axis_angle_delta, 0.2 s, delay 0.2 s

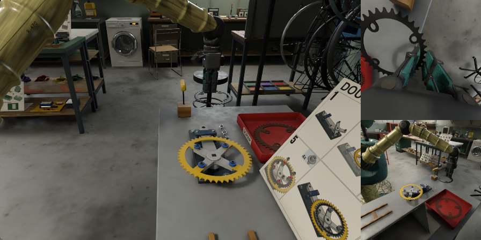R 914 -330 961, 1 0 -100, 77 64 0, 16. Base. Camera 75 -714 1312, 74 47 -48, 53 -85 0

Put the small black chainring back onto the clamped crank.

position: -8.6 -4.3 1.4; rotation: 0.01 0.02 1.00 18.7; gripper: 0.0
base: 0.0 0.0 0.0
